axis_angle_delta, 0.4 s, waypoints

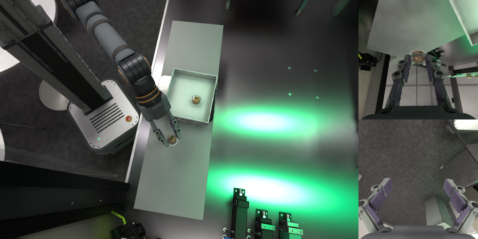R 394 -548 174, 0 0 -100, 0 100 0, 106. L 596 204 102, 63 -4 -78, 6 100 -1, 32. Camera 755 146 717, -29 17 -94, 59 81 -3

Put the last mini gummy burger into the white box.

right position: 0.0 0.0 0.0; rotation: -0.96 -0.04 0.28 0.1
left position: -10.7 11.6 -0.2; rotation: 0.02 0.03 1.00 17.3; gripper: 2.9
